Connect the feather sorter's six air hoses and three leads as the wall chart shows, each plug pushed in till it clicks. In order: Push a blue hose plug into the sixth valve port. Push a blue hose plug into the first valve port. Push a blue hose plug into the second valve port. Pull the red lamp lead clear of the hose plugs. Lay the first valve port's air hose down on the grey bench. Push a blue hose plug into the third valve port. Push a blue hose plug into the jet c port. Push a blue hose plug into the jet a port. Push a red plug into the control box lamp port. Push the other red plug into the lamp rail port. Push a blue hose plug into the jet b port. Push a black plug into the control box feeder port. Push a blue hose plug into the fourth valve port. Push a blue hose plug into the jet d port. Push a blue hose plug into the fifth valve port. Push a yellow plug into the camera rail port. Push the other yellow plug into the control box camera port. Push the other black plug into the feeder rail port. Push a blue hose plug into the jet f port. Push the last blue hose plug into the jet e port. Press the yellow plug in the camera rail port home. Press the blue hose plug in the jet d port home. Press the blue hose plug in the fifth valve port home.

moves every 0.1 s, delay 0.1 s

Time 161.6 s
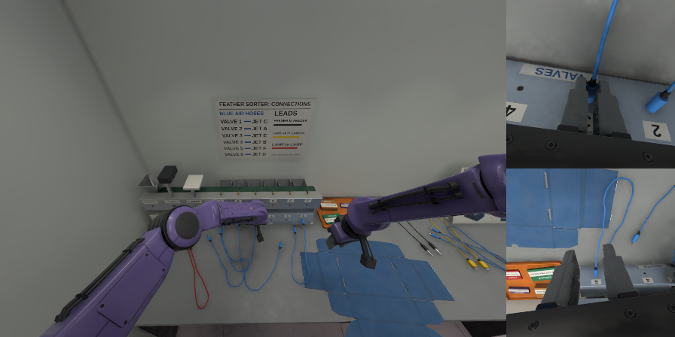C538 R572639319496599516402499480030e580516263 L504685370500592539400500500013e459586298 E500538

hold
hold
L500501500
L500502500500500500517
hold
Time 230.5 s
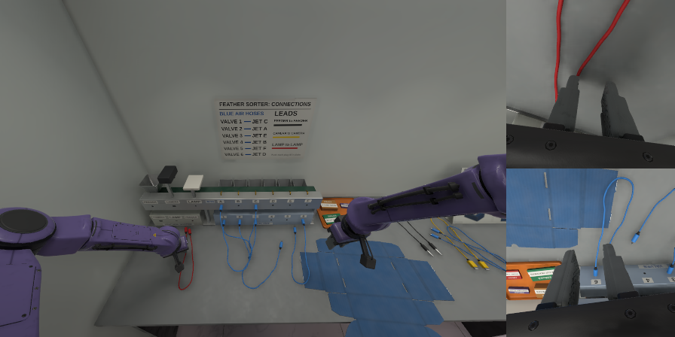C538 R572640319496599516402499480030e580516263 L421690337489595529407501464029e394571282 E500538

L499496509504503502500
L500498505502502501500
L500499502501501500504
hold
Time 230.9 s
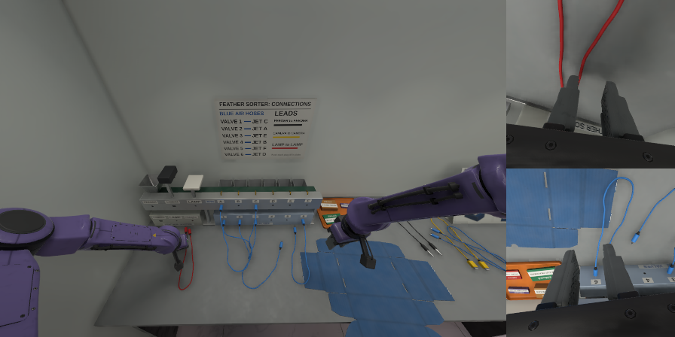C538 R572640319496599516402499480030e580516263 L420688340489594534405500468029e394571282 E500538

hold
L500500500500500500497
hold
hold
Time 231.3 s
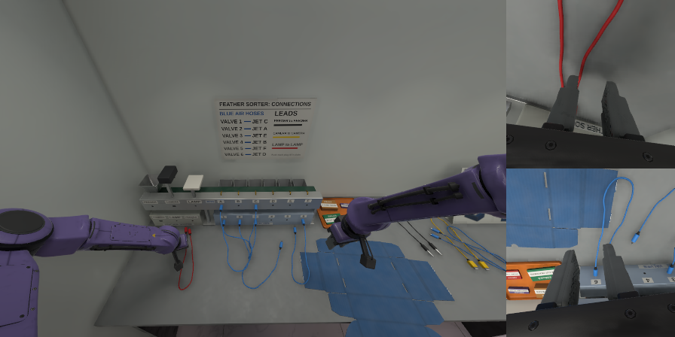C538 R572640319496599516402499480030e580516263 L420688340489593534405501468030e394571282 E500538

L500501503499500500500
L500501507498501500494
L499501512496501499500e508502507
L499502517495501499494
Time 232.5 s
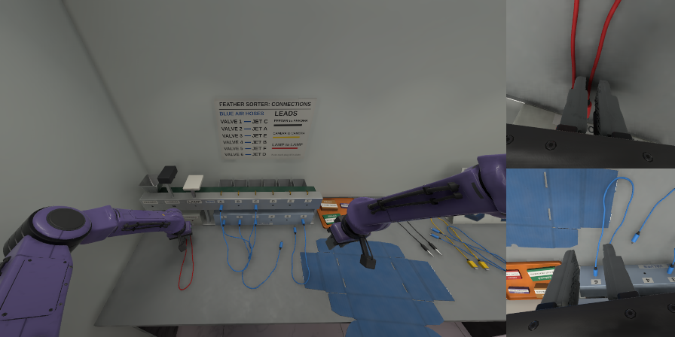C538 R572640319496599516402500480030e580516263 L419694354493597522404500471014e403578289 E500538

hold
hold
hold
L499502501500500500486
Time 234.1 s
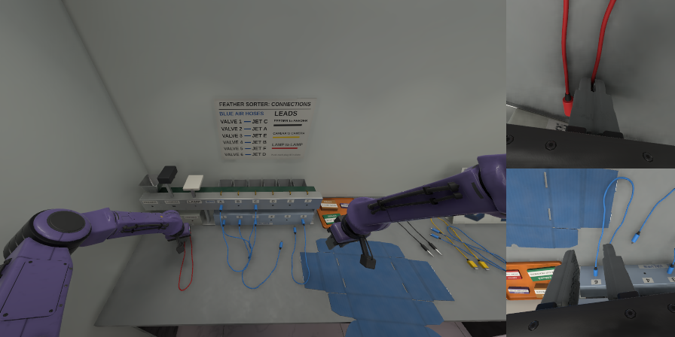C538 R572640319496599516402499480030e580516263 L417695353494597522404501473003e402580288 E500538

L484498489500503500500e484498489
L482499490500504500500
L482500492500504500500
L483501493500504500500
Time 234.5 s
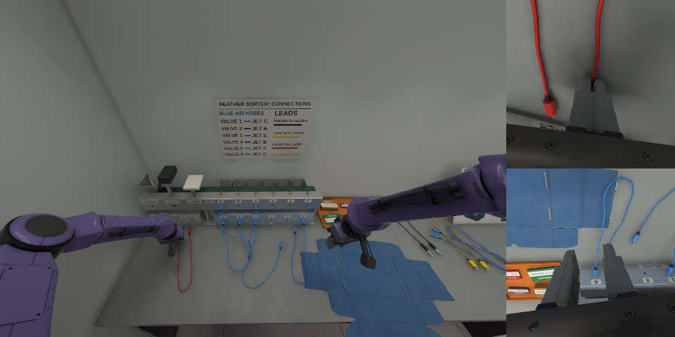C538 R572639319496599516402499480030e580516263 L411695349495597522403501477003e397579285 E500538

L486502494500503500500
L489502495500502500500
L492501497500502500527
L495500498
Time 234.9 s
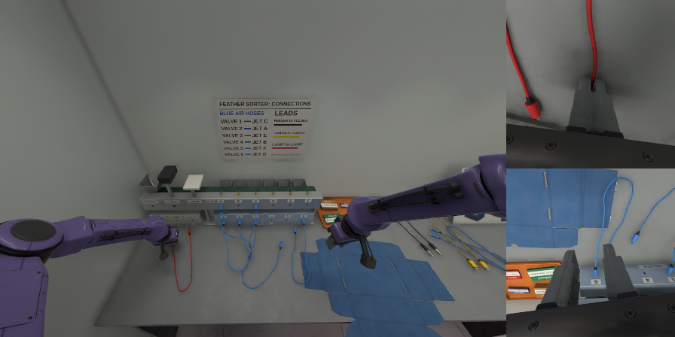C538 R572639319496599516402499480030e580516263 L406695347496597522402501481004e393579282 E500538

hold
hold
hold
hold
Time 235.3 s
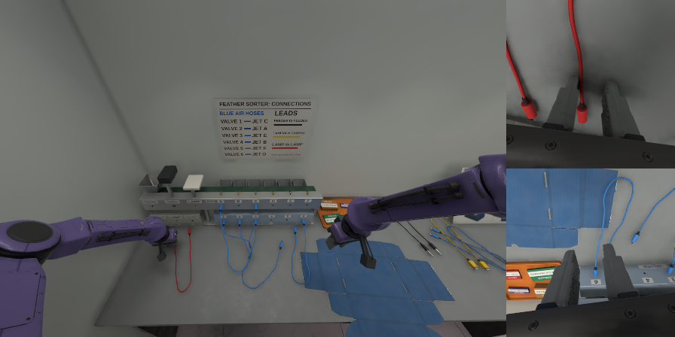C538 R572639319496599516402499480030e580516263 L405695347496597522402501482030e392579281 E500538

L501499502501499500500
L502499504502497500500
L504498507504495501500
L505498509505494502500
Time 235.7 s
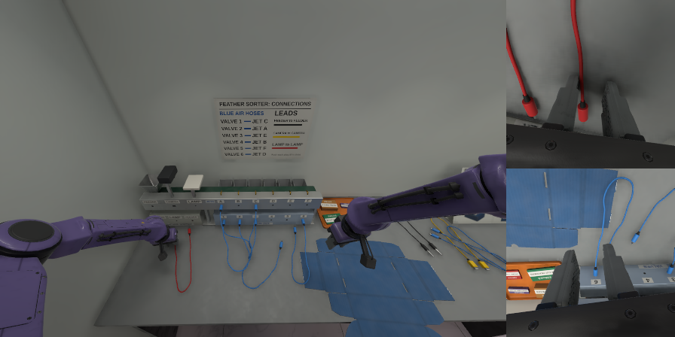C538 R572639319496599516402499480030e580516263 L406695348496597524402501479030e393579281 E500538

L502498511506493502500
L500499514506493502500
L496500515505493501500
L495500516505495501500
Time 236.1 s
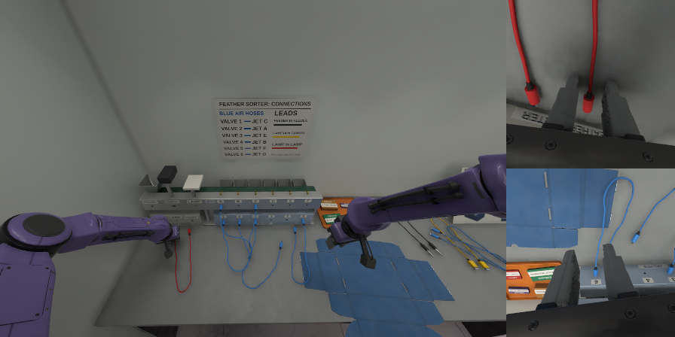C538 R572639319496599516402499480030e580516263 L406694352491595530404500471030e396577284 E500538

L494501514504496501500
L495501511
L496501508502499501500
L497500506
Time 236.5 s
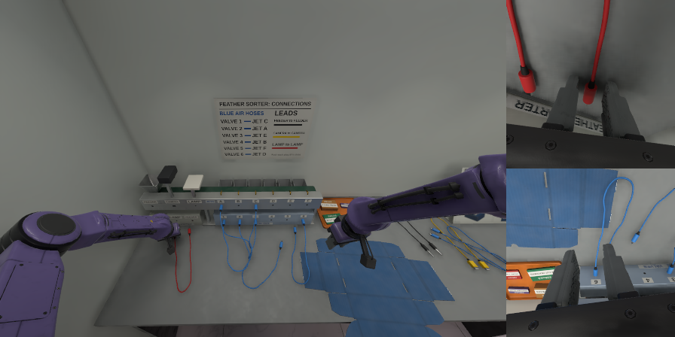C538 R572639319496599516402499480030e580516263 L404695357489594533406501467030e399579286 E500538

hold
L499500502
L500500501
L500500500500500500470
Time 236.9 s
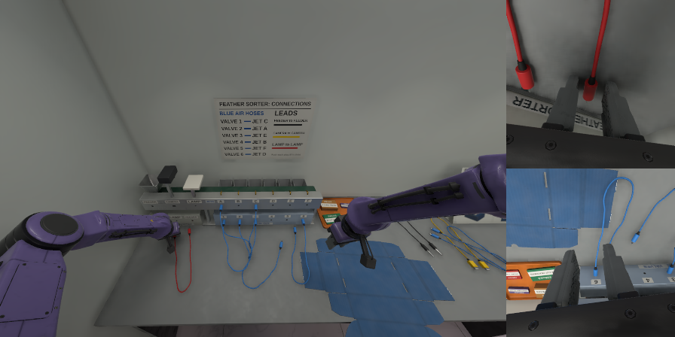C538 R572639319496599516402499480030e580516263 L404695358488593534406500467030e399580287 E500538

hold
L500500500
hold
hold
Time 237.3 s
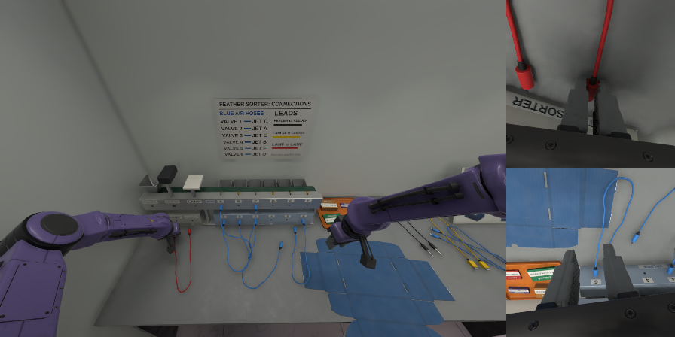C538 R572639319496599516402499480030e580516263 L404695358488593534406500467013e399580287 E500538

hold
L500497499500501500500e495500497
L500494498500503500500
L500490498500506500500
L500487497500508500500
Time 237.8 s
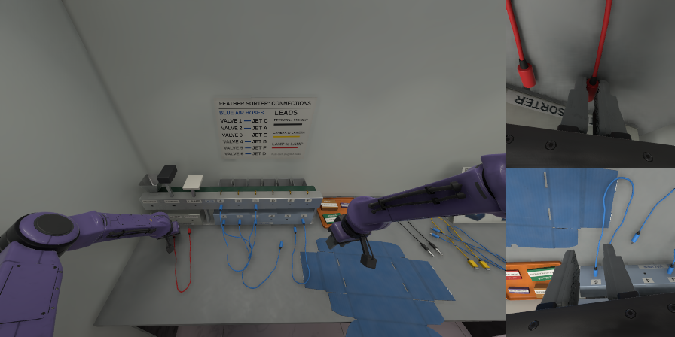C538 R572639319496599516402499480030e580516262 L404693358489593534405500469013e398579286 E500538

L501485498500510500500
L502485499500511500500
L502486501500512500500
L502488502500512500500
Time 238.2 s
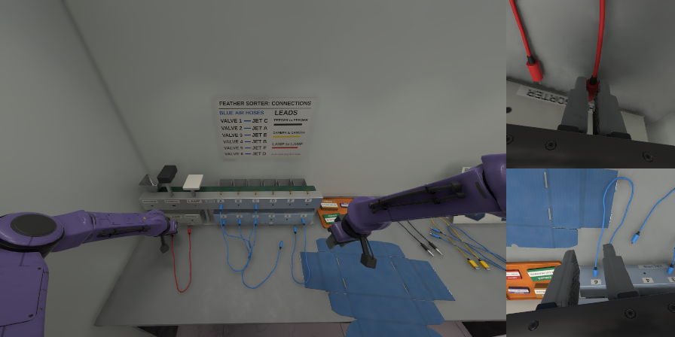C538 R572639319496599516402499480030e580516262 L404688357493593536402500481013e395575283 E500538

L501490504499512500500
L501491506499512500500
L501493510500509500500
L501496512
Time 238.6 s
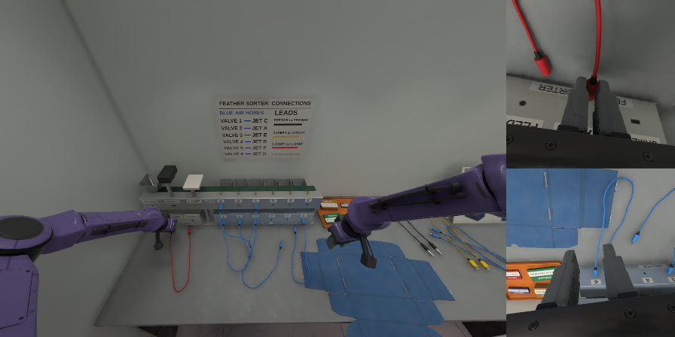C538 R572639319496599516402499480030e580516262 L405684359499593536400500496013e392575281 E500538

L500498512500502500500
L500499510
hold
L500500502
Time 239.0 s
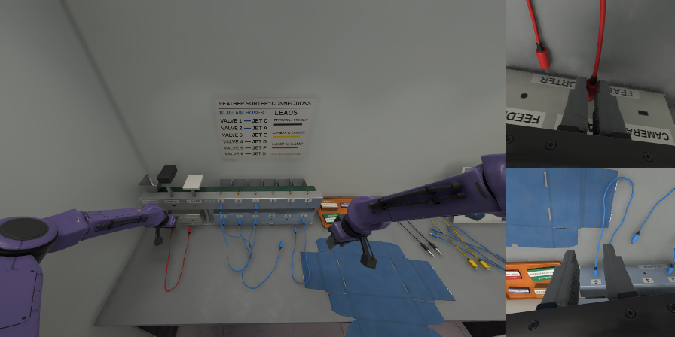C538 R572639319496599516402499480030e580516262 L405684363500593536400500499013e393576281 E500538

hold
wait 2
L500500501
L500500502
L500500503
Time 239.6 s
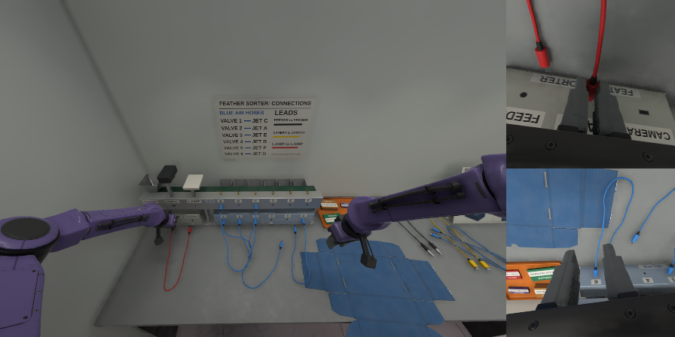C538 R572639319496599516402499480030e580516262 L405684363500593536400500499013e393577282 E500538

hold
L500501501
hold
hold
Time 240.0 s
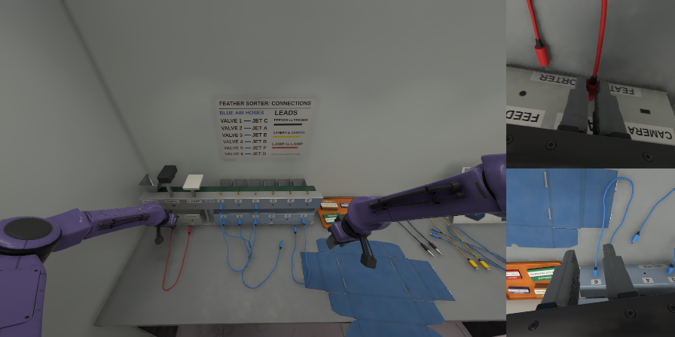C538 R572639319496599516402499480030e580516262 L405684364500593536400500499013e393577282 E500538

hold
L501500502
L501500503
L501500504
L500499504
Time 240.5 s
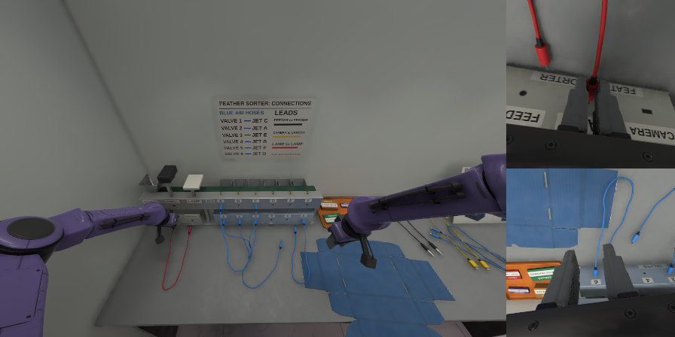C538 R572639319496599516402499480030e580516262 L405684365500593536400500499013e394578282 E500538

L500499504
L500499505
L501499505
L501499505
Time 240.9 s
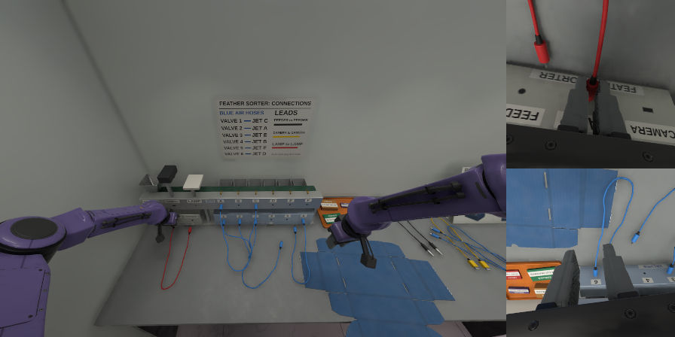C538 R572639319496599516402499480030e580516262 L405684366500594535400500499013e394578283 E500538

hold
hold
hold
hold
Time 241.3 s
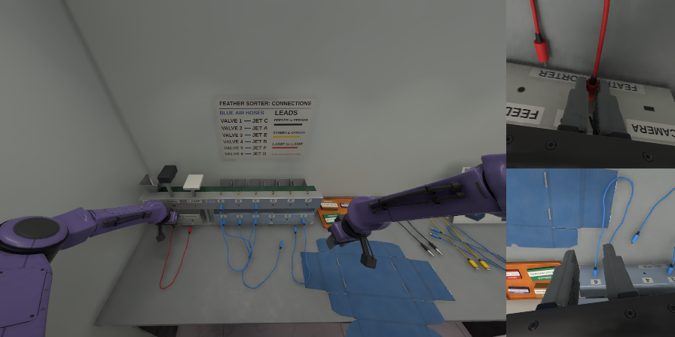C538 R572639319496599516402500480030e580516262 L405684367500594535400500499013e395579283 E500538

hold
L501499503
L501499505
L501499506
L501499507
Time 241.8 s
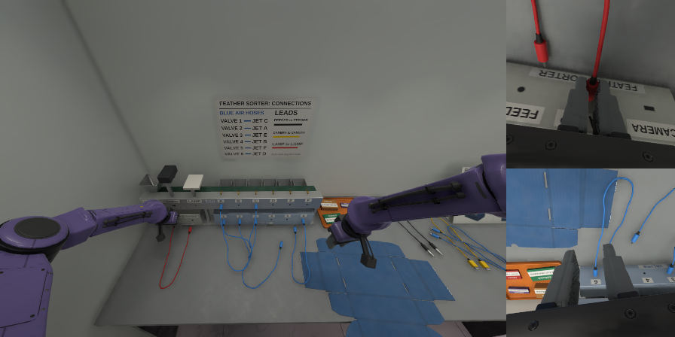C538 R572639319496599516402500480030e580516262 L405684367500594535400500499013e395579284 E500538

L501499508
L501499509
L501499510
L501500511
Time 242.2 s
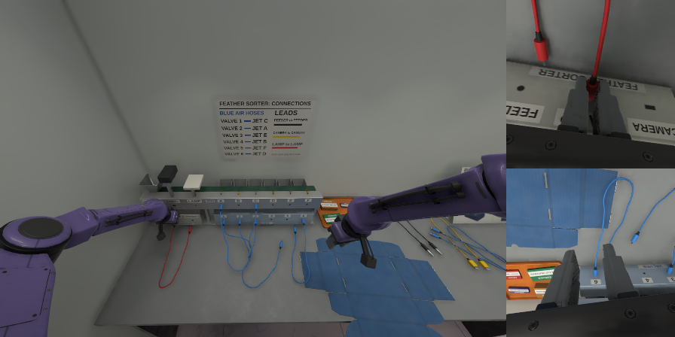C538 R572639319496599516402500480030e580516263 L405684368500594534400500499013e396580285 E500538

hold
hold
hold
hold
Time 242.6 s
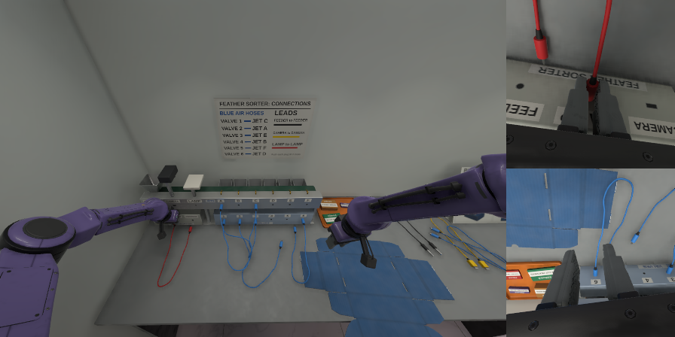C538 R572639319496599516402500480030e580516263 L405684369500594534400500499013e396581286 E500538

L500500506
L500499504
L500499502
L500499501
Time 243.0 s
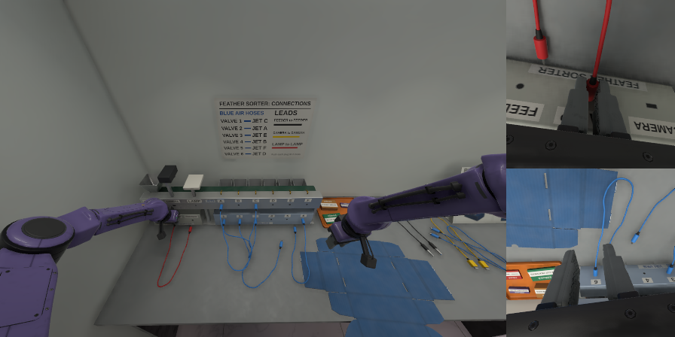C538 R572639319496599516402500480030e580516263 L405684369500594534400500499013e396580285 E500538

L501499499
L501499497
hold
hold
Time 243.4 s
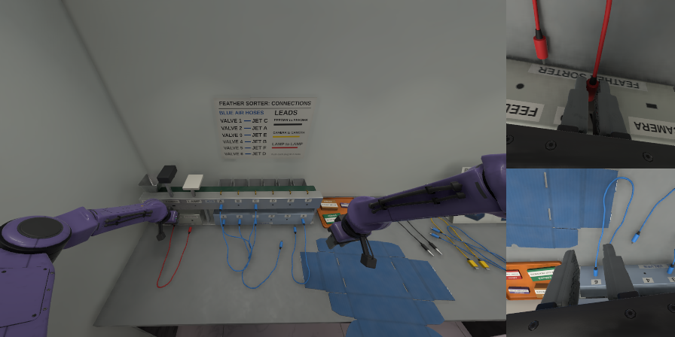C538 R572639319496599516402500480030e580516262 L405684368500593536400500499013e396579284 E500538

hold
L501499498
L501499500500500500514
hold
hold
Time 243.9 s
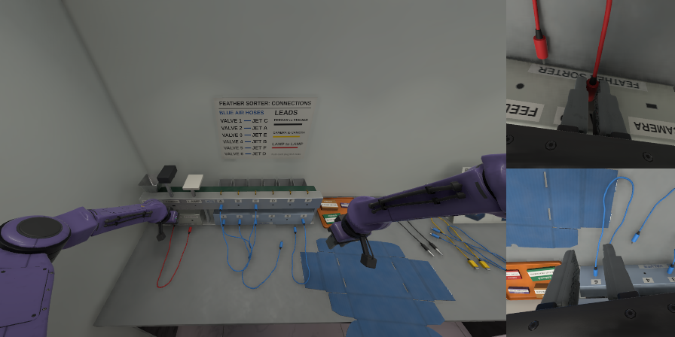C538 R572639319496599516402499480030e580516262 L405684368500593536400500499014e396579284 E500538

hold
hold
L499495497e494498495
L499489494
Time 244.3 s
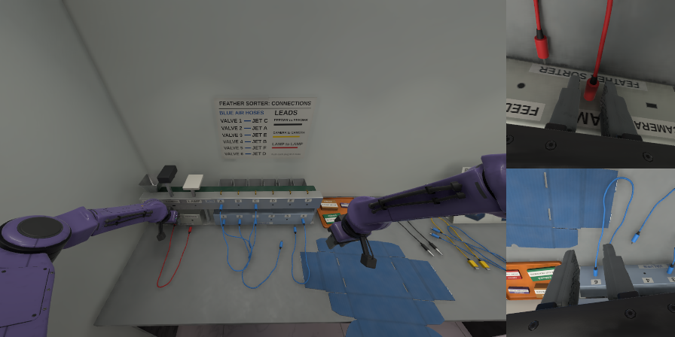C538 R572639319496599516402499480030e580516262 L405684368500593536400500499027e396579284 E500538

L500481490
L503478489
L511484486
L522494485500499499500
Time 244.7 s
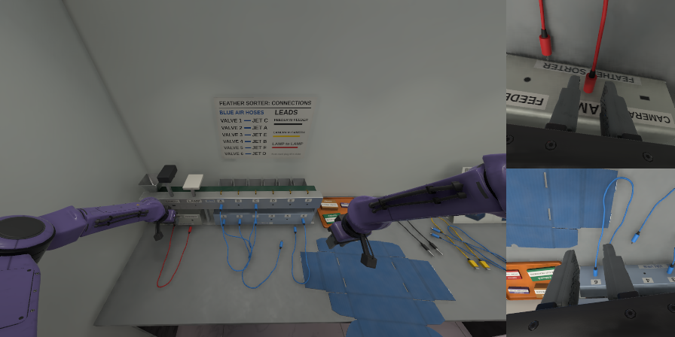C538 R572639319496599516402499480030e580516262 L405678365500593536400500499027e392574281 E500538

L530502487500498499500e507489505
L534506491
L530514496500498500500
L524523499
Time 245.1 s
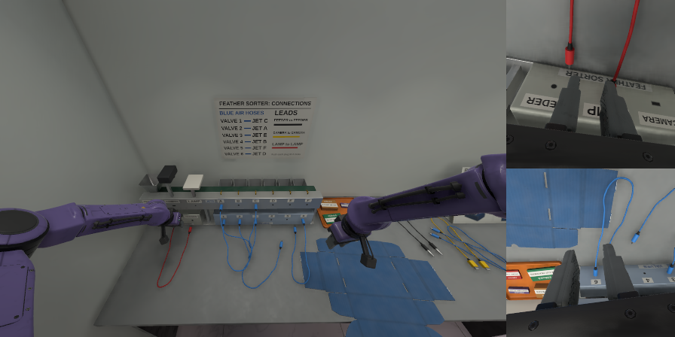C538 R572639319496599516402499480030e580516262 L414677361500593537400501497027e394570282 E500538

L515527501
L509525501500499500504
L504520502e507516506
L501514502
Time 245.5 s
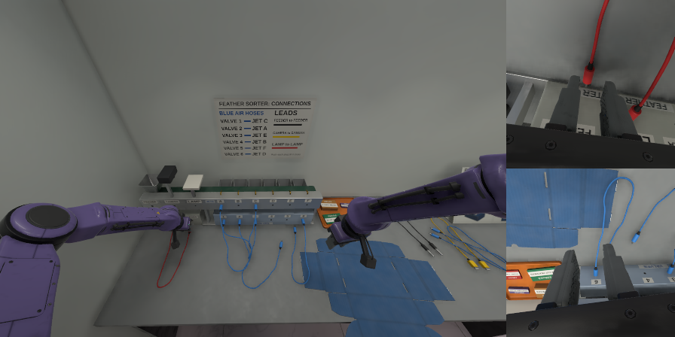C538 R572639319496599516402499480030e580516262 L421686361499593536400501496030e400574287 E500538

L500508502
hold
hold
L500499500500500500503
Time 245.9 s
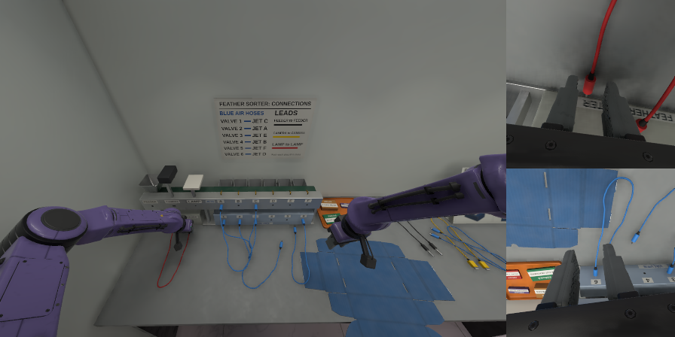C538 R572639319496599516402499480030e580516262 L421690361499593536400501495031e402578288 E500538

hold
L500500500500500500494
hold
hold
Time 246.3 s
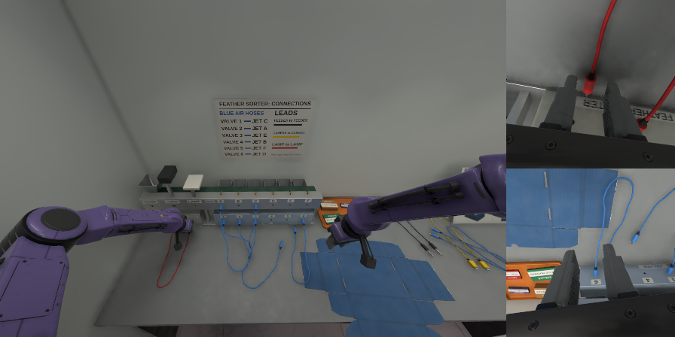C538 R572639319496599516402499480030e580516262 L421690361499593536400501495028e402577288 E500538

hold
L500501501
L500503502
L500506504
L500508506
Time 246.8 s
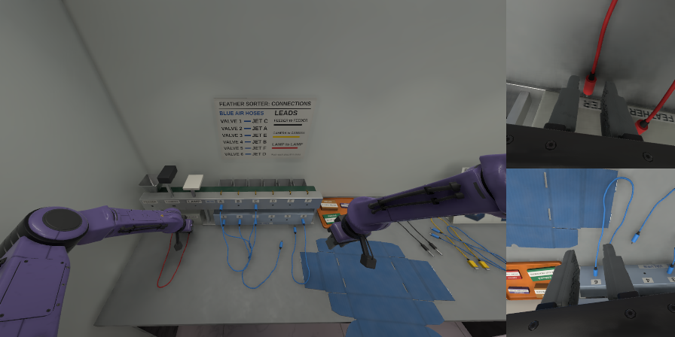C538 R572639319496599516402499480030e580516262 L421691362499593536400501495028e402578288 E500538

L500509506
L500508506
L500505505
L500504503
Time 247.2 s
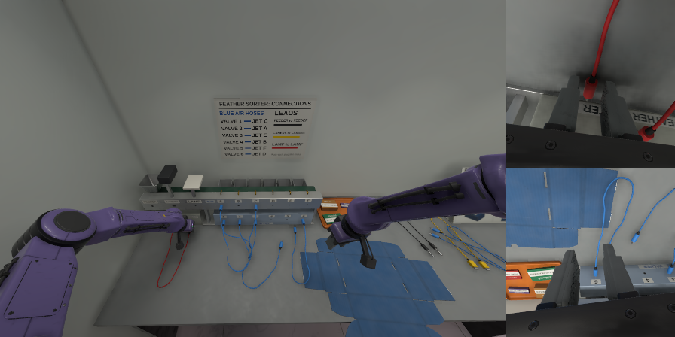C538 R572639319496599516402499480030e580516262 L421694364499593536400501495028e404581289 E500538

hold
hold
hold
L500500500500500501472
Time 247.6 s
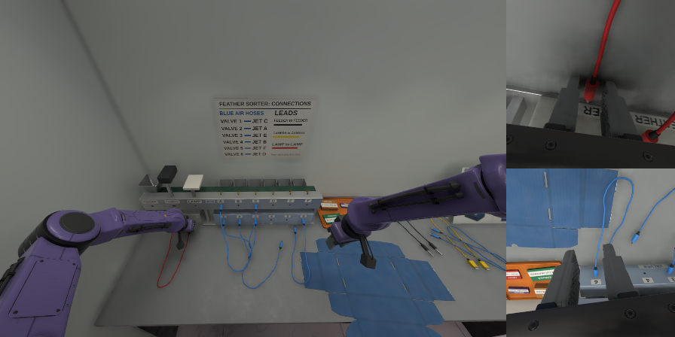C538 R572639319496599516402499480030e580516262 L421695365499593536400501495028e404583290 E500538

hold
L500500500
hold
hold
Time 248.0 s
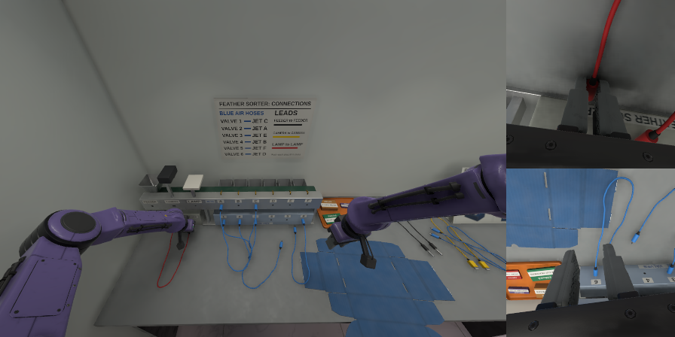C538 R572639319496599516402499480030e580516262 L421695365498593536400500495013e405582290 E500538

hold
L501497497
L501493494500501499500
L502486490500502499500
L502481488
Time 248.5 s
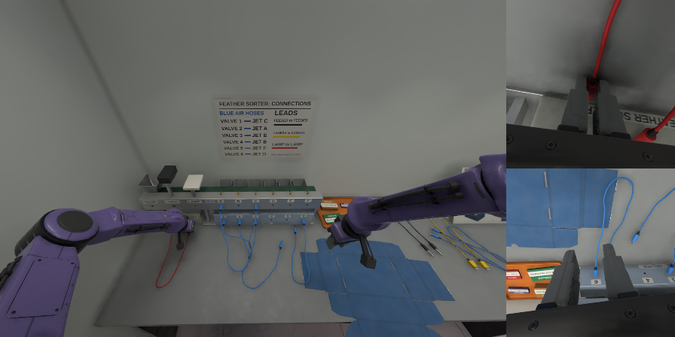C538 R572639319496599516402499480030e580516262 L421693363499593537400500496013e404581290 E500538

L503476487500502500500
L505473487e487478490
L507471489
L509470490499501500500
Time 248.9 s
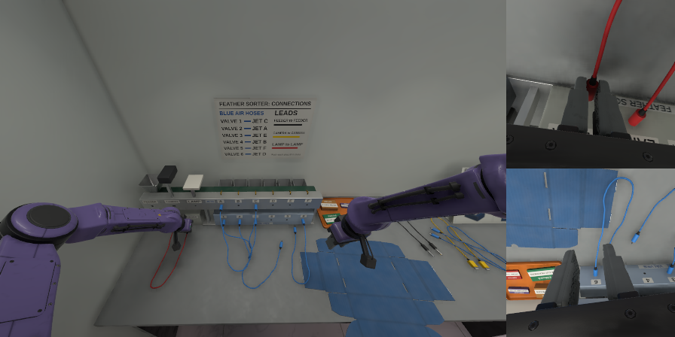C538 R572639319496599516402499480030e580516262 L423684359500593537400501498013e400573287 E500538

L510471492
L511471494
L511471496
L512471499
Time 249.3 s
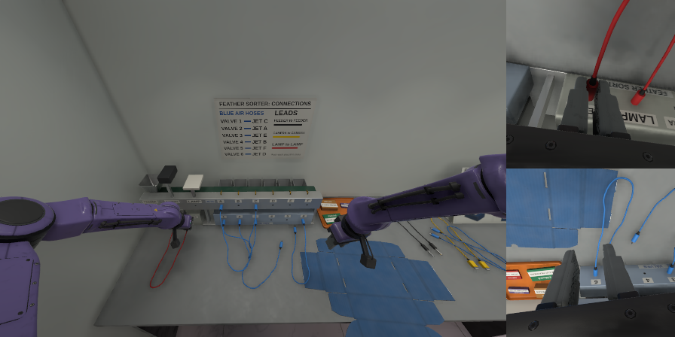C538 R572639319496599516402499480030e580516262 L427674356500593536400501499013e397565284 E500538

L512472501e498486494
L513472504
L512471507
L512472509
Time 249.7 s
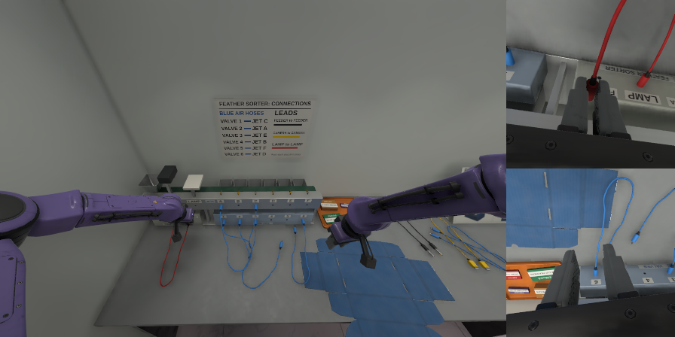C538 R572639319496599516402499480030e580516262 L431663357500593536400501499013e397560282 E500538

L510478512
L508486514
L505493514
L502498512
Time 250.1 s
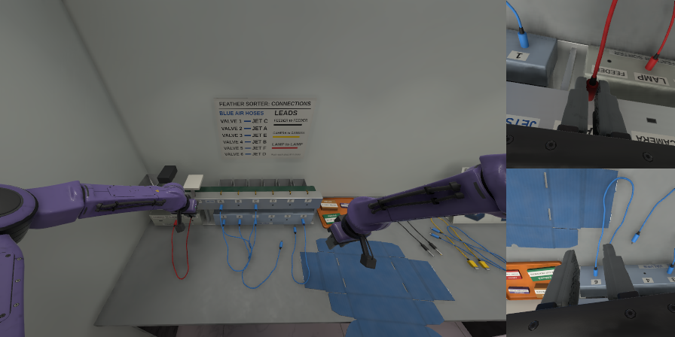C538 R572639319496599516402499480030e580516263 L434656361500593536400501499013e399556282 E500538

L500499508
hold
hold
hold
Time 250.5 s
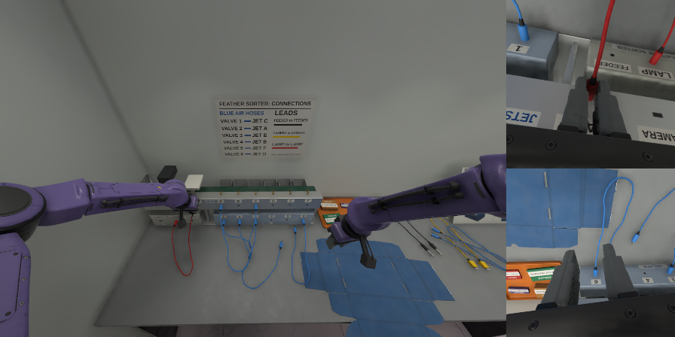C538 R572639319496599516402499480030e580516262 L435655364500593536400500499013e401557283 E500538

L500500500
L500500501
L500500502
L500500502
hold
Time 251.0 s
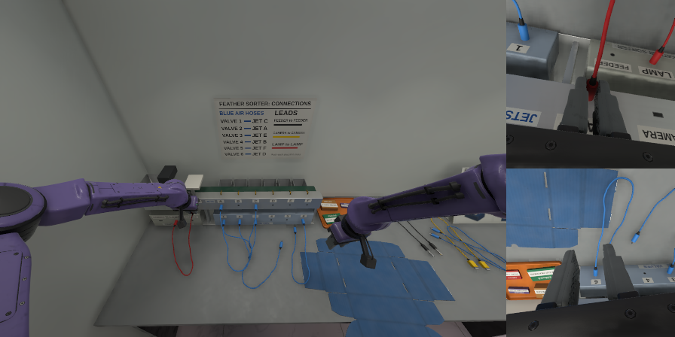C538 R572639319496599516402499480030e580516262 L435655364500593536400501499013e401557284 E500538

L500500501
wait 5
L500499500
hold
hold
hold
L501500502
L501500503
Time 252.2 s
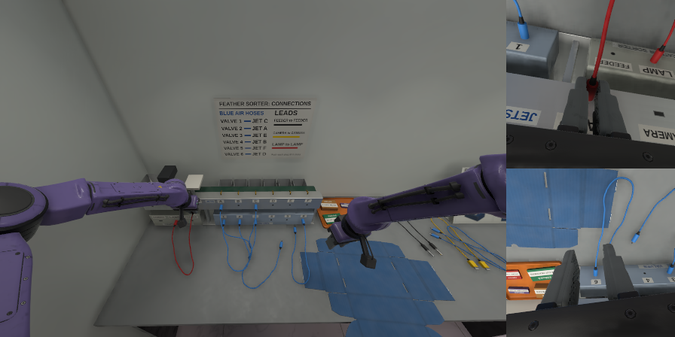C538 R572639319496599516402499480030e580516262 L435655365500593536400500499013e401557284 E500538

L501500504
L500500503
L500500504
L500500504
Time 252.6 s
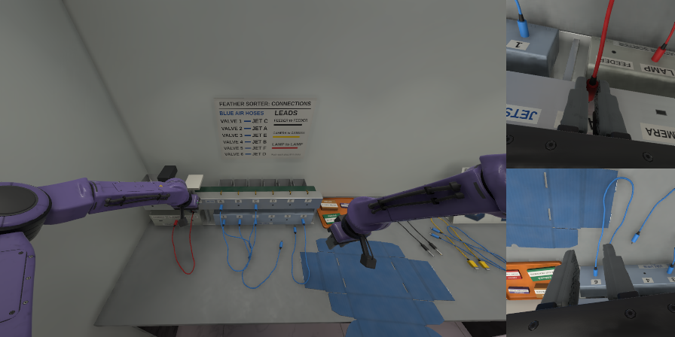C538 R572639319496599516402499480030e580516263 L435655366500593536400500499013e402558285 E500538

L500500505
L500500506
hold
hold
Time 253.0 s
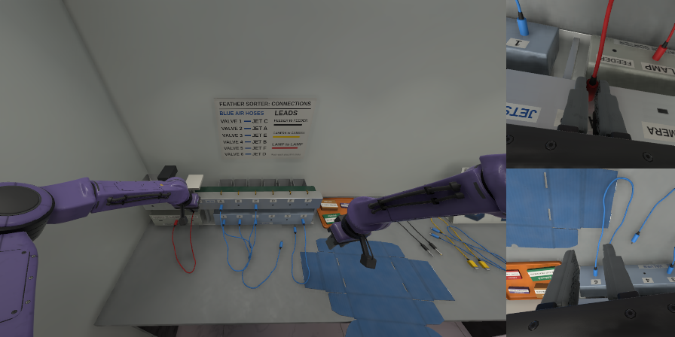C538 R572639319496599516402499480030e580516263 L435655367500593536400500499013e402558285 E500538

hold
L500500504
L500499506
L500499507
L500499508
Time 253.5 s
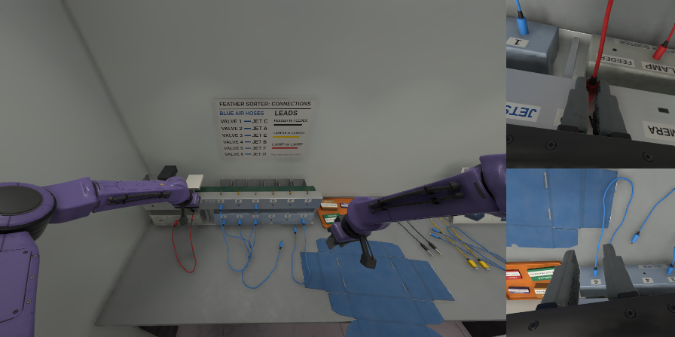C538 R572639319496599516402499480030e580516263 L435655368500594535400500499013e403558286 E500538

L500500509
L500500510e499505501
L500500510
L500500509
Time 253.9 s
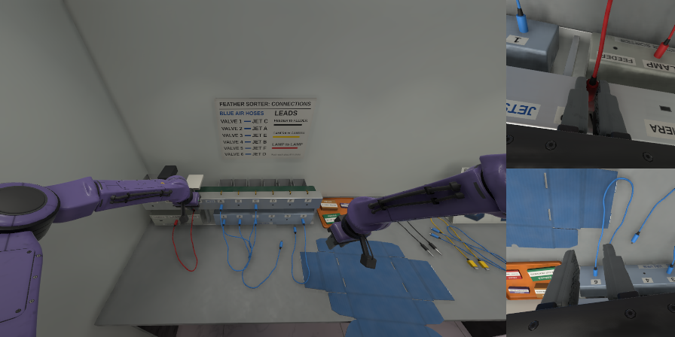C538 R572639319496599516402499480030e580516263 L435655369500594535400500499013e403559287 E500538

L500500510
hold
hold
L499499507
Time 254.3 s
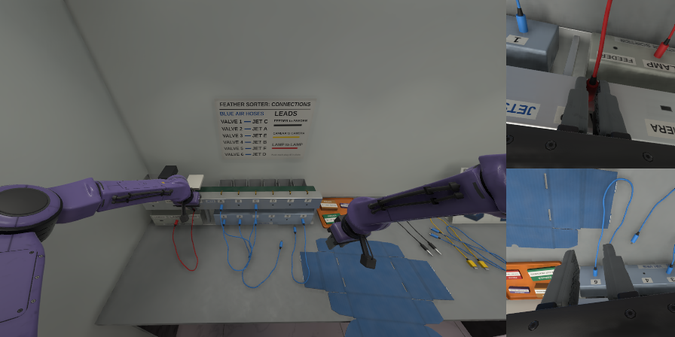C538 R572639319496599516402500480030e580516264 L435656370500594534400500499013e403561288 E500538

L500499505
L500499503
L500499501
L500499499
